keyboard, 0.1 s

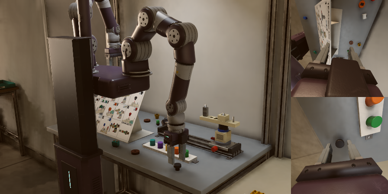R 107 574 1248, 0 100 0, 78 0 63, 50. L -184 301 1881, 0 100 0, 76 0 65, 62. Base. Camera 623, -1 24 97, 100 3 0

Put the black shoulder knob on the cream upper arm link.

R> d1 f7 s1
